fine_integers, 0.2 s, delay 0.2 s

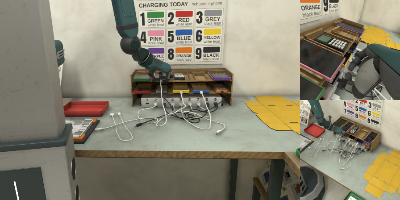R 290 -465 942, 48 -9 -87, -17 -98 1, 2, tips 18 34 106, 19 57 108, 6 45 62. Base. Camera -742 -263 1178, 95 -14 -29, -15 -99 -3
28983,-46489,94205,29825,-2580,7708,179,1788,3420,10627,1858,5680,10832,618,4519,6245,0,0,0

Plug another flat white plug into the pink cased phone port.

29301,-46520,94274,29833,-2426,7603,0,1915,4365,10135,2091,4660,10188,619,4517,6255,-1,0,-1
